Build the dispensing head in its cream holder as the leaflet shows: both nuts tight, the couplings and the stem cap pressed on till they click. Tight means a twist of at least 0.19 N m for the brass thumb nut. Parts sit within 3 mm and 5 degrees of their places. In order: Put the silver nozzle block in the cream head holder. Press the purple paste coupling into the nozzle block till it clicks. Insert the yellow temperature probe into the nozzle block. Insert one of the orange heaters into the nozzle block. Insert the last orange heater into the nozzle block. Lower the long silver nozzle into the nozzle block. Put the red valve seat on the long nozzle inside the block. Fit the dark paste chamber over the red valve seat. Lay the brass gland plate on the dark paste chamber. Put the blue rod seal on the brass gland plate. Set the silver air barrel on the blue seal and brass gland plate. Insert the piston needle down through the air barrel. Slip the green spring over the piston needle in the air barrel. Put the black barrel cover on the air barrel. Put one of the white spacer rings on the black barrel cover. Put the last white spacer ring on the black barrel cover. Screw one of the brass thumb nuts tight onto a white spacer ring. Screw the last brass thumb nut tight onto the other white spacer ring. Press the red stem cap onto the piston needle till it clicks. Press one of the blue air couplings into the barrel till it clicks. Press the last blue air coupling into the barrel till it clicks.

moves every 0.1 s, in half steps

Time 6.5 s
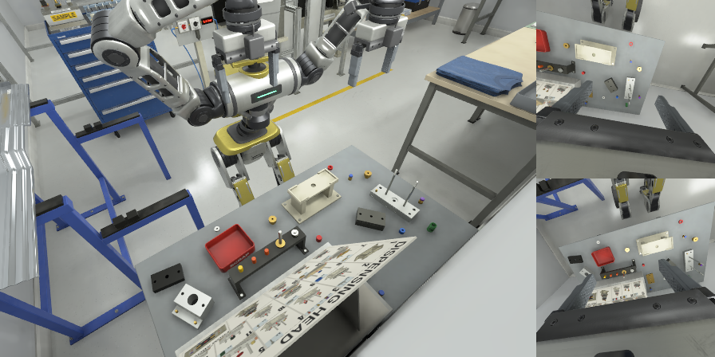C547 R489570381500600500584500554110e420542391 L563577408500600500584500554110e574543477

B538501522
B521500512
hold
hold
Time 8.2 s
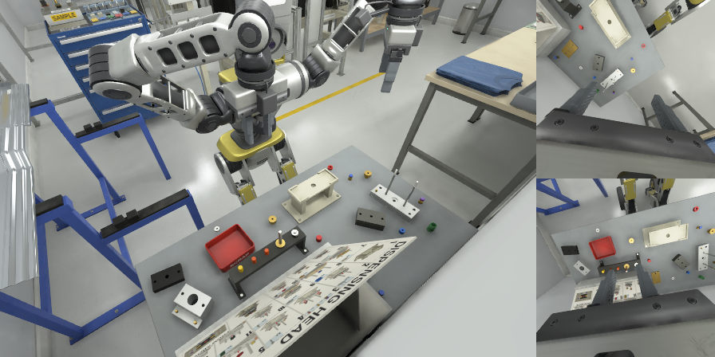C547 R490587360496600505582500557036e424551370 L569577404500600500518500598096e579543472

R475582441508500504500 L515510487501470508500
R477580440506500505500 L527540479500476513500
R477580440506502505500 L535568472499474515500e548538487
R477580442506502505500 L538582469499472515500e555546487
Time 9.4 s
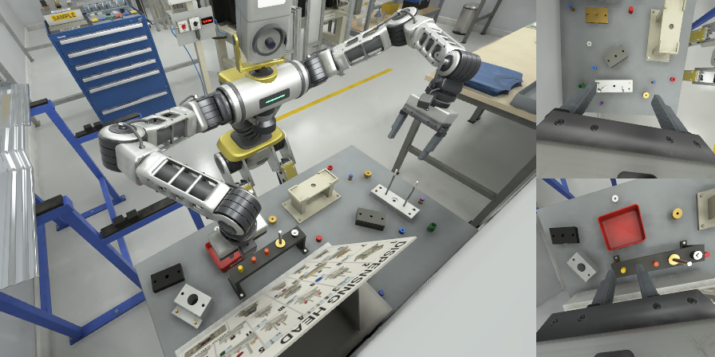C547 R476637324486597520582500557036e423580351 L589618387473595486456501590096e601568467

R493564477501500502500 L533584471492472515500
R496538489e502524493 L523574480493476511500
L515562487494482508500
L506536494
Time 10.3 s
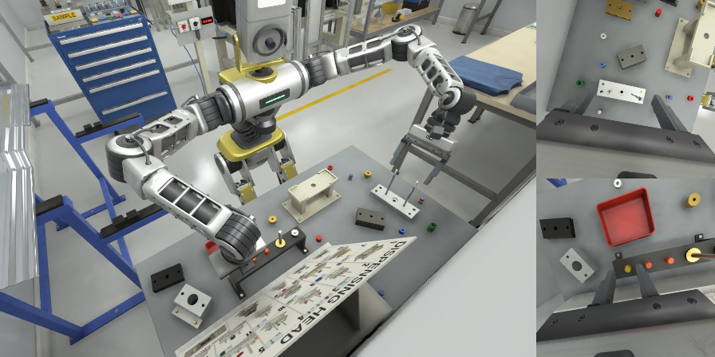C547 R474648319485597521582501557036e424585349 L596638381467591473438500578096e606578466

L498534501
L498546501
L498552501
L498556501
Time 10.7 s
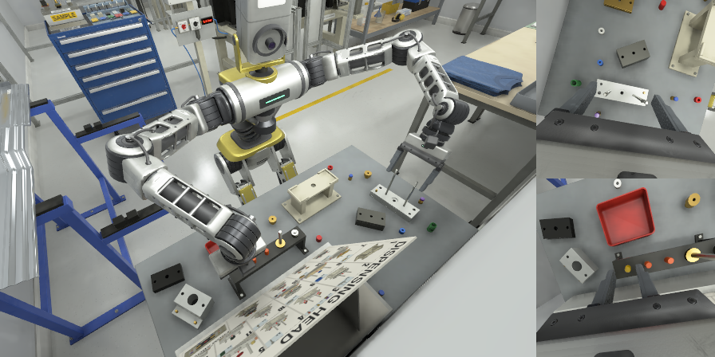C547 R474648319485597521582500557036e424585349 L596645381467591474438500578096e607582466

L498554501
L500546500
L500534500
L500518500
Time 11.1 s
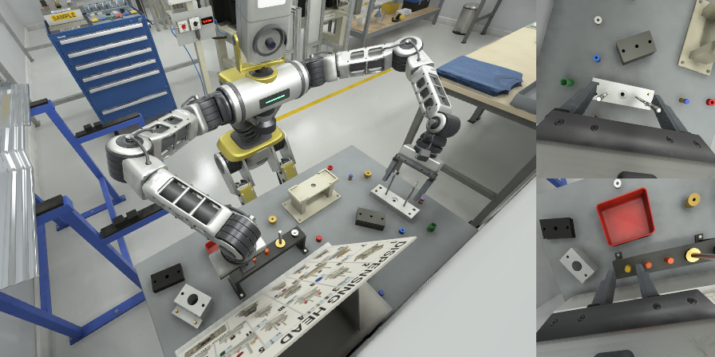C547 R474648319485597521582500557036e424585349 L595657381467591474438500578096e608586464

hold
hold
L500500500500500500460
L500500500500500500460
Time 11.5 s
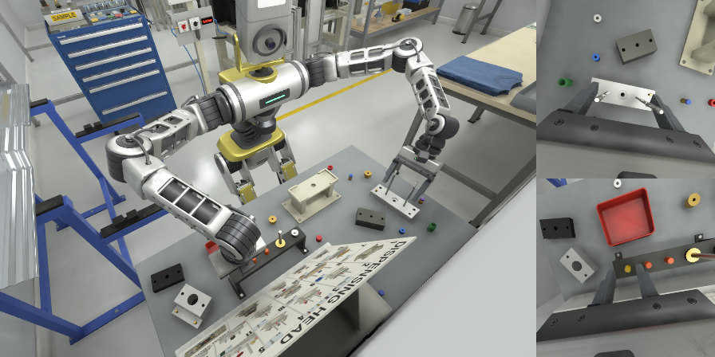C547 R474648319485597521582500557036e424585349 L595657381467591474438500578075e608587464

L500500500500500500460
L500500500500500500490
L500494500500500500490
L496472501500498500490
L490444501500494500500
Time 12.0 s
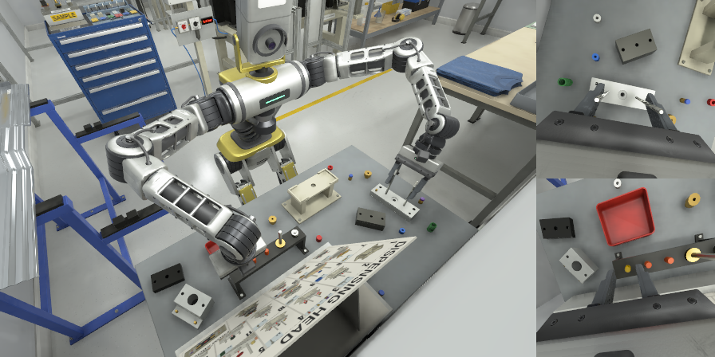C547 R474648319485597521582501557036e424585349 L595657381467591474438500578072e608586465

L471424503499482498500
L452420509500472500500
L439430513498466501500
L437446514498464501500e493468530
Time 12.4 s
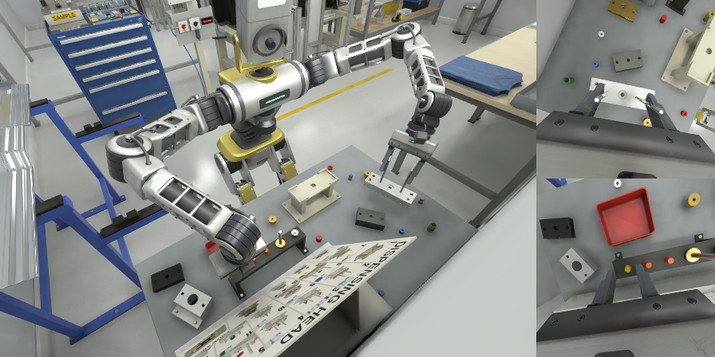C547 R474648319485597521582500557036e424585349 L586641383473591468424500565072e606576471

L437456514501462502500e492472521
L437456512501462502500
L435458512500462500500
L435460514500464500500e480464502
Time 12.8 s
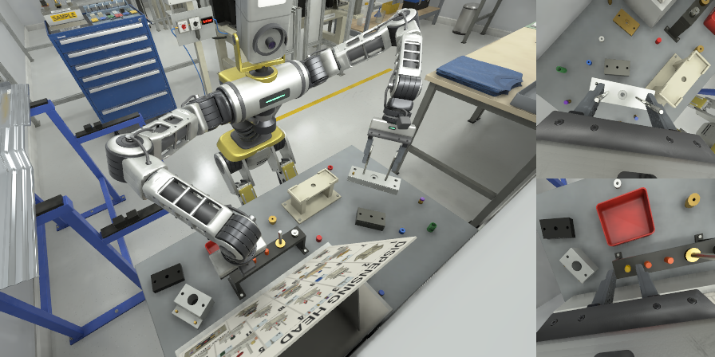C547 R474648319485597521582501557036e424585349 L572632385483591461409500542072e602568474

L435464514501464502500
L437470514501462502500
L435476514500462500500
L435480514500462500500
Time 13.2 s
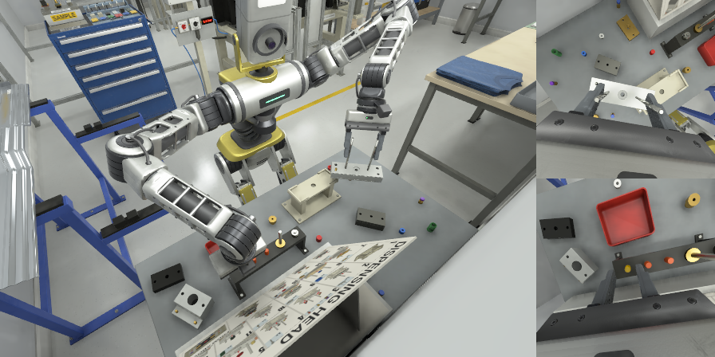C547 R474648319485597521582501557036e424585349 L559626388494591458401500515072e595558472

L436486516500462500500
L436492516500462500500e441450473
L434494517500462500500e444460468
L434496517501462502500
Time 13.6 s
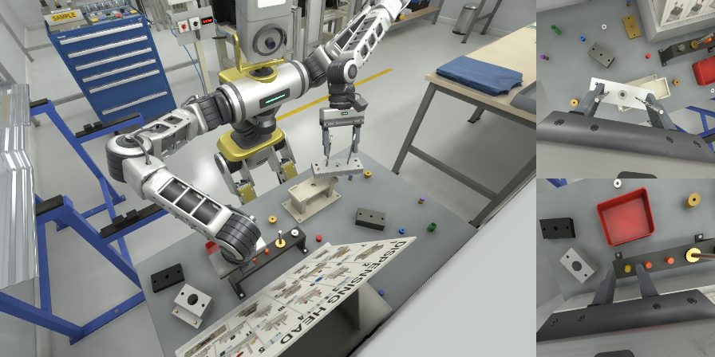C547 R474648319485597521582501557036e424585349 L546624390504591458400501491072e583547466

L436498516501462502500
L436500516500462500500e426466465
L438506518500462500500e432478459
L442512516498464501500e431484461
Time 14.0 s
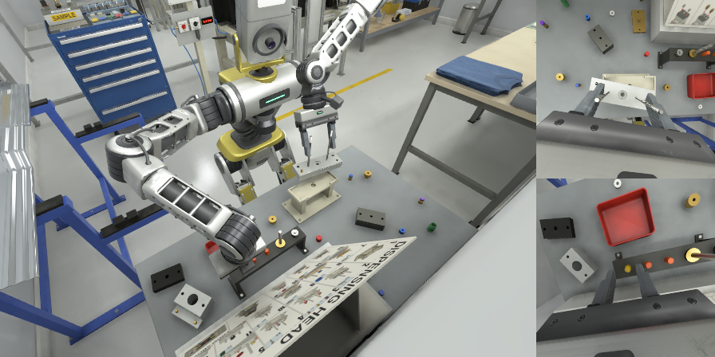C547 R474648319485597521582501557036e424585349 L532625394516591461407500463072e568540458

L454522513498468501500
L468530510500474500500
L485522505500486500500
hold
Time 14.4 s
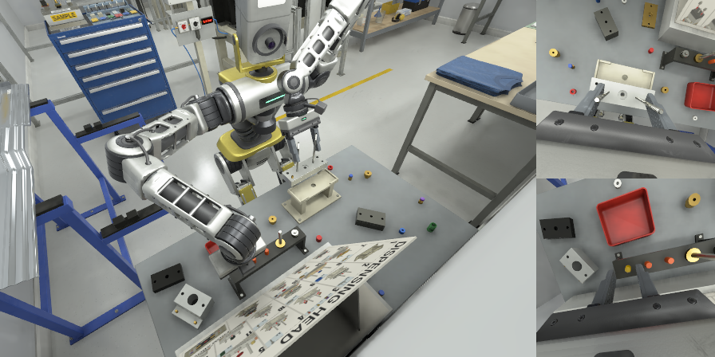C547 R474648319485597521582500557036e424585349 L523630396524591465417500444072e556538452

hold
hold
L507498489
L516500476
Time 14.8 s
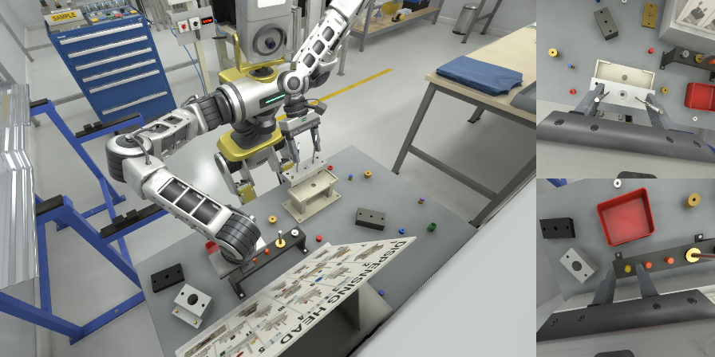C547 R474648319485597521582500557036e424585349 L524631395524591465417500444072e556538451

L521500468
L521500468
L519502473
L516502478
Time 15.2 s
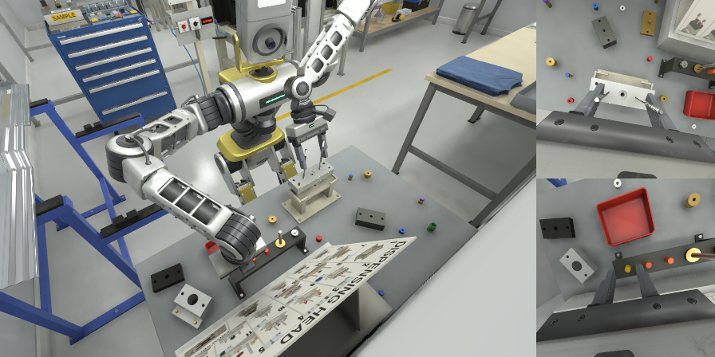C547 R474648319485597521582501557036e424585349 L529631389524591465417500444072e559541448

L510504486
L504504492
L499504498
L500502500
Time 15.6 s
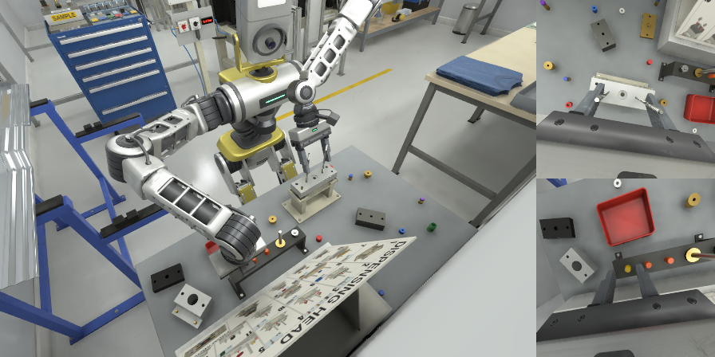C547 R474648319485597521582500557036e424585349 L530633386524591465417500444072e560542447

L501502502
hold
L498500501
hold
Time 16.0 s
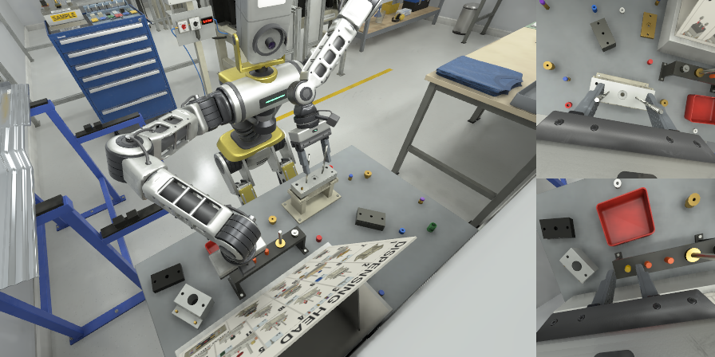C547 R474648319485597521582500557036e424585349 L530634387524591465417500444072e559542447

hold
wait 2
L498498501
L498502501
L499508503
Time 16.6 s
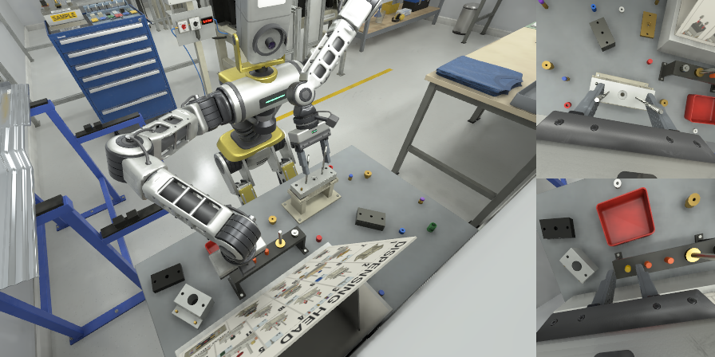C547 R474648319485597521582500557036e424585349 L530634386524591465417500444072e559542446

L501510502
L500508500
L500504500
hold
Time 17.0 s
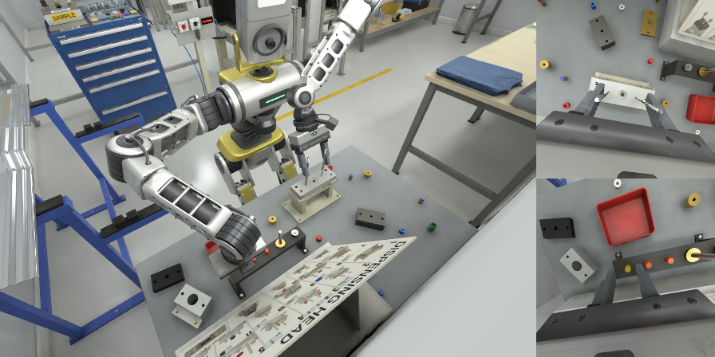C547 R474648319485597521582500557036e424585349 L530636387524591465417500444072e559542445

hold
L500500500500500500516
hold
hold
hold
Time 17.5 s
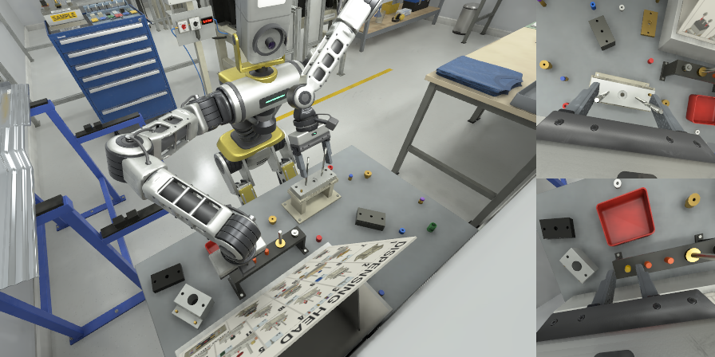C547 R474648319485597521582500557036e424585349 L530636386524590465417500444088e559542445

L501492502
L501474502
L500454500500498500500
L500442500500496500500
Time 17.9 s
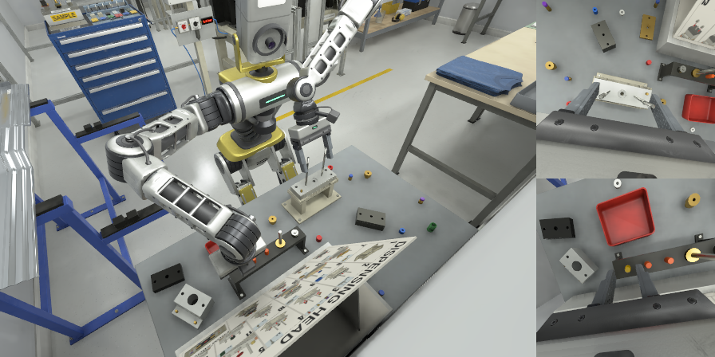C547 R474648319485597521582500557036e424585349 L530629387524591465418500443088e560541448

L502428499502494499500
L504410501503490501500
L523416499503482503500
L553446496503474503500e517496528
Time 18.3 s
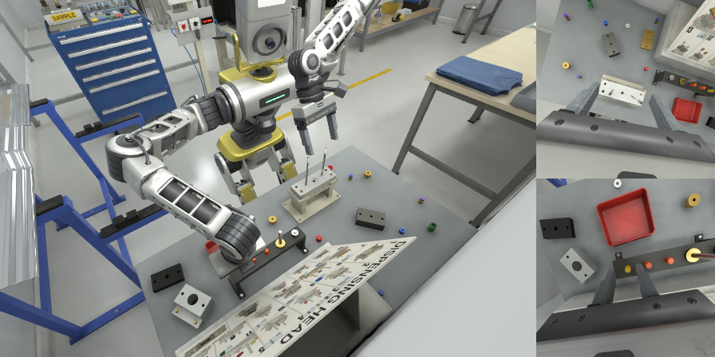C547 R474648319485597521582500557036e424585349 L533612387526591469424499435088e563539455

L578492494503470503500
L588532493503470503500
L590556492503472503500
L588564493503472503500
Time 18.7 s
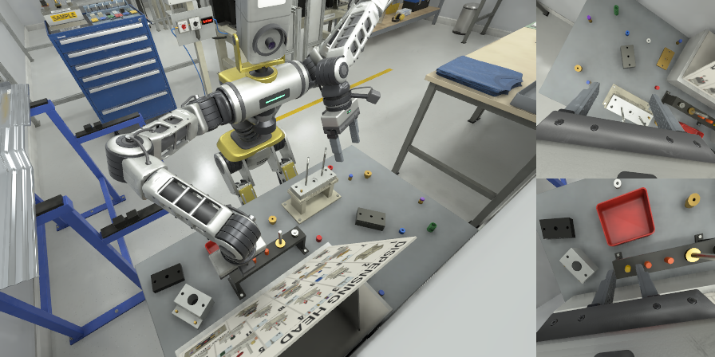C547 R474648319485597521582500557036e424585349 L552620385529593477440499420088e570542456

L586564494503474503500e543532482
L586564492503474503500e550542480
L586564492503474501460e559552481
L586564494501474502460e569566484
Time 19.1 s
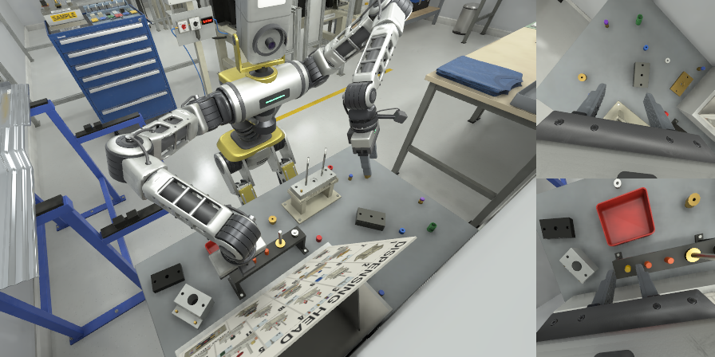C547 R474648319485597521582500557036e424585349 L570633384531594485456500410052e581551452

L586562494501474504471e575578491
L588562493501474504500e565578494
L586564492501474504500e553576496
L584564492501474504500e543570497
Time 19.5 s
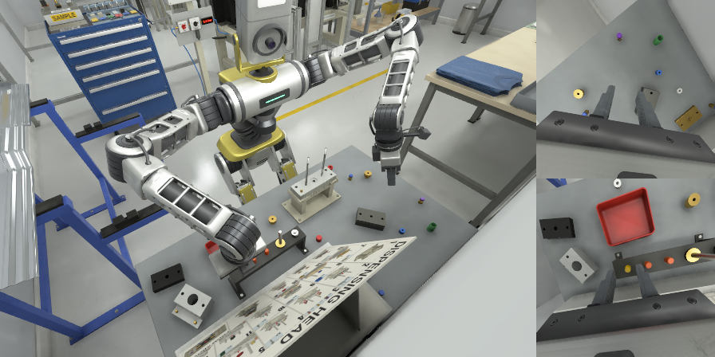C547 R474648319485597521582500557036e424585349 L589647383529595492475500403038e595567451

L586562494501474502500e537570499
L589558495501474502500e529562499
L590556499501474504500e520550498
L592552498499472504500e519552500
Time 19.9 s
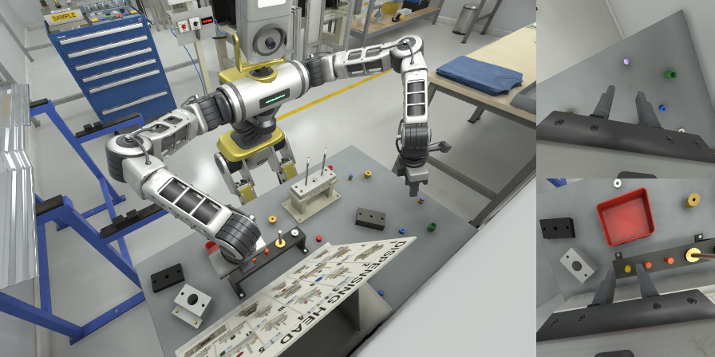C547 R474648319485597521582500557036e424585349 L608660383528596499494501400038e601581450

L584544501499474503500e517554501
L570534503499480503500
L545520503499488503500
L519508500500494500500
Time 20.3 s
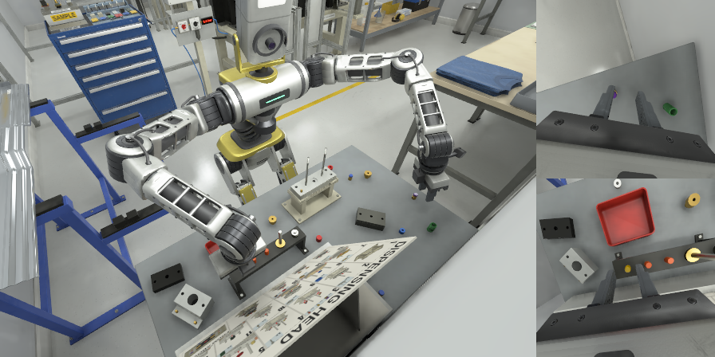C547 R474648319485597521582501557036e424585349 L621666383525597502507500400038e604589450

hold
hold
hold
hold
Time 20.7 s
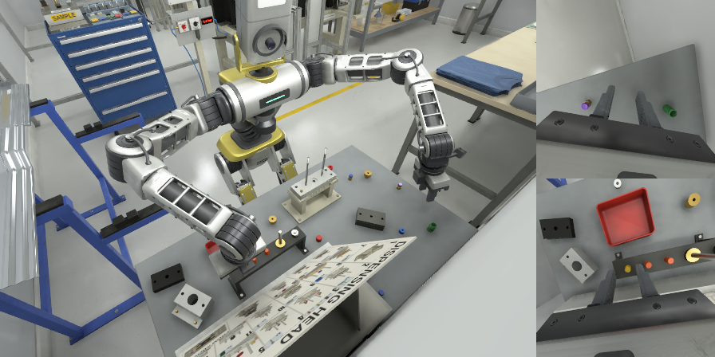C547 R474648319485597521582500557036e424585349 L621666383526597502508500400038e603590450

hold
L493486511
L483478524
L470486543
